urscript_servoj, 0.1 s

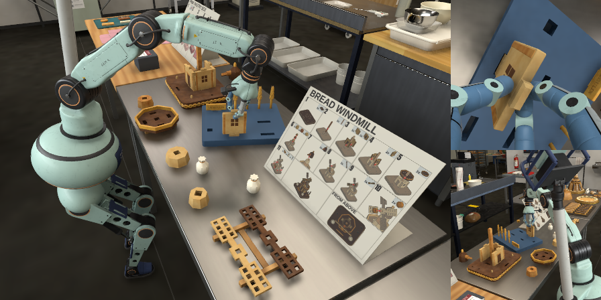R joints 27 39 55 12 96 -110, 496 -212 124, -22 26 -94, 17 96 22, 7, tips 0 -22 146, 6 2 147, -6 1 147. Torso joints 230. Base. Camera 229 -1127 690, 19 77 -61, 97 -24 0
servoj([0.4678, 0.6804, 0.9532, 0.2045, 1.6800, -1.9120])
rq_move(243)
set_thumb([0.000, -0.022, 0.146])
set_index([0.006, 0.002, 0.147])
set_middle([-0.006, 0.001, 0.147])
set_torso([0.230])
set_base([0.000, 0.000, 0.0000])

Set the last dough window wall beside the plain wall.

servoj([0.4701, 0.6754, 0.9084, 0.2053, 1.7294, -1.9040])
rq_move(255)
set_thumb([0.000, -0.018, 0.145])
set_index([-0.002, -0.002, 0.143])
set_middle([0.002, -0.001, 0.143])
